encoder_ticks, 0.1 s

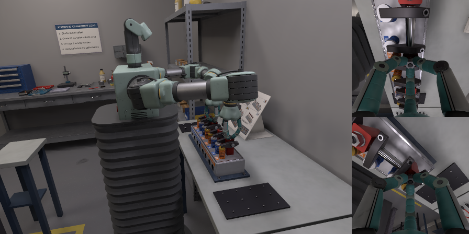R joints 100 40 -105 120 -116 94 -50, 422 -164 177, 0 0 -100, 19 -98 0, 12, tips 0 -14 146, 13 7 146, -12 6 146. L joints 88 24 -90 114 -128 110 84, 424 60 177, 0 0 -100, 87 49 0, 11, tips 0 14 146, 11 -7 147, -12 -7 146. Torso joints 462. Base. Camera 34 -1056 625, 15 93 -34, 98 -18 -6
3183,2499,851,3414,728,3113,1480,12,0,-14,146,13,7,146,-12,6,146,3051,2320,1025,3340,597,3296,3001,11,0,14,146,11,-7,147,-12,-7,146,462,0,0,2048

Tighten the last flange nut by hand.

3158,2503,887,3416,702,3151,1843,0,0,-2,139,-3,-2,136,4,-2,136,3095,2319,971,3341,653,3226,2648,0,0,-2,138,-7,5,134,6,3,135,461,0,0,2048
